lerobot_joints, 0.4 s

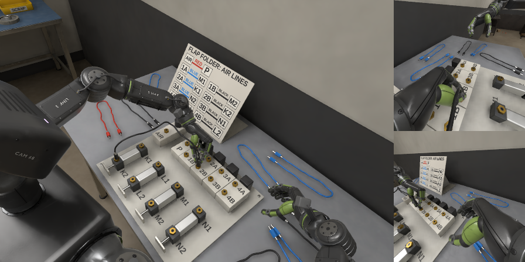R joints 58 82 -63 95 130 -48 -2, 467 -333 158, -11 67 -73, 99 17 1, 60, tips 15 10 125, 21 84 125, 4 85 125, -12 85 122, -28 87 110. L joints 94 13 -123 61 -9 50 139, 504 -46 85, -53 -31 -79, -50 86 -1, 0, tips 18 -38 125, 17 -53 125, 7 -45 62, -10 -43 56, -22 -42 51. Torso joints 410. Base. Camera 15 -362 826, 58 40 -71, 61 -79 6
{"right_j1.pos": 58.2, "right_j2.pos": 81.9, "right_j3.pos": -62.9, "right_j4.pos": 94.7, "right_j5.pos": 129.6, "right_j6.pos": -48.2, "right_j7.pos": -2.0, "right_grip.pos": 62, "right_thumb_x.pos": 15.0, "right_thumb_y.pos": 9.7, "right_thumb_z.pos": 124.6, "right_index_x.pos": 20.8, "right_index_y.pos": 84.4, "right_index_z.pos": 125.4, "right_middle_x.pos": 4.1, "right_middle_y.pos": 84.5, "right_middle_z.pos": 125.3, "right_ring_x.pos": -12.4, "right_ring_y.pos": 85.2, "right_ring_z.pos": 121.6, "right_little_x.pos": -27.9, "right_little_y.pos": 86.9, "right_little_z.pos": 109.6, "left_j1.pos": 94.0, "left_j2.pos": 13.3, "left_j3.pos": -123.4, "left_j4.pos": 60.7, "left_j5.pos": -8.9, "left_j6.pos": 49.7, "left_j7.pos": 139.2, "left_grip.pos": 0, "left_thumb_x.pos": 17.9, "left_thumb_y.pos": -38.0, "left_thumb_z.pos": 124.5, "left_index_x.pos": 17.2, "left_index_y.pos": -52.9, "left_index_z.pos": 125.3, "left_middle_x.pos": 6.6, "left_middle_y.pos": -44.7, "left_middle_z.pos": 62.4, "left_ring_x.pos": -10.4, "left_ring_y.pos": -42.9, "left_ring_z.pos": 55.9, "left_little_x.pos": -21.8, "left_little_y.pos": -41.7, "left_little_z.pos": 51.1, "t1.pos": 410.3, "forward.pos": 0.0, "left.pos": 0.0, "turn_left.pos": 0.0}

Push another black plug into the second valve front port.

{"right_j1.pos": 58.3, "right_j2.pos": 81.9, "right_j3.pos": -62.9, "right_j4.pos": 94.6, "right_j5.pos": 129.6, "right_j6.pos": -48.3, "right_j7.pos": -1.9, "right_grip.pos": 62, "right_thumb_x.pos": 15.2, "right_thumb_y.pos": 9.6, "right_thumb_z.pos": 124.6, "right_index_x.pos": 20.8, "right_index_y.pos": 84.1, "right_index_z.pos": 125.4, "right_middle_x.pos": 4.1, "right_middle_y.pos": 84.7, "right_middle_z.pos": 125.3, "right_ring_x.pos": -12.5, "right_ring_y.pos": 85.3, "right_ring_z.pos": 121.6, "right_little_x.pos": -27.9, "right_little_y.pos": 86.8, "right_little_z.pos": 109.6, "left_j1.pos": 94.2, "left_j2.pos": 13.4, "left_j3.pos": -123.7, "left_j4.pos": 61.1, "left_j5.pos": -9.2, "left_j6.pos": 49.3, "left_j7.pos": 139.4, "left_grip.pos": 1, "left_thumb_x.pos": 18.3, "left_thumb_y.pos": -66.3, "left_thumb_z.pos": 111.7, "left_index_x.pos": 21.3, "left_index_y.pos": -27.6, "left_index_z.pos": 112.3, "left_middle_x.pos": 6.5, "left_middle_y.pos": -44.2, "left_middle_z.pos": 63.0, "left_ring_x.pos": -10.2, "left_ring_y.pos": -42.6, "left_ring_z.pos": 56.0, "left_little_x.pos": -21.3, "left_little_y.pos": -41.7, "left_little_z.pos": 51.0, "t1.pos": 410.0, "forward.pos": 0.0, "left.pos": 0.0, "turn_left.pos": 0.0}
